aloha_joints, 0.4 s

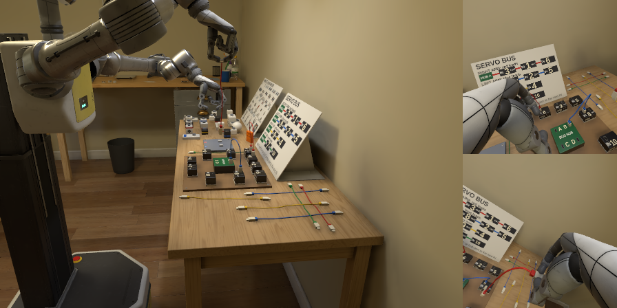R joints 95 63 -58 126 79 -101 89, 584 -149 1205, 0 -1 -100, 99 -15 0, 1, tips 18 39 122, 19 62 123, 7 49 68, -11 46 60. L joints 59 65 -59 137 46 -68 98, 570 114 998, 0 -42 -91, -100 0 0, 16, tips 16 -28 122, 18 -74 123, 7 -47 80, -11 -43 71. Torso joints 679. Base. Camera 488 -1171 1285, 12 93 -35, 99 -12 1
[1.022, 1.135, -1.027, 2.398, 0.804, -1.182, 1.704, 0.16, 0.016, -0.028, 0.122, 0.018, -0.074, 0.123, 0.007, -0.047, 0.080, -0.011, -0.043, 0.071, 1.662, 1.094, -1.006, 2.192, 1.381, -1.763, 1.556, 0.01, 0.018, 0.039, 0.122, 0.019, 0.062, 0.123, 0.007, 0.049, 0.068, -0.011, 0.046, 0.060, 0.679, 0.000, 0.000, 0.000]

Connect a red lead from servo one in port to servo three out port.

[1.065, 1.007, -1.060, 2.341, 0.760, -1.248, 1.737, 0.16, 0.016, -0.028, 0.122, 0.018, -0.074, 0.123, 0.006, -0.047, 0.080, -0.011, -0.043, 0.071, 1.696, 0.945, -1.022, 2.119, 1.348, -1.743, 1.539, 0.00, 0.019, 0.060, 0.113, 0.023, 0.043, 0.112, 0.007, 0.049, 0.068, -0.011, 0.046, 0.060, 0.679, 0.000, 0.000, 0.000]
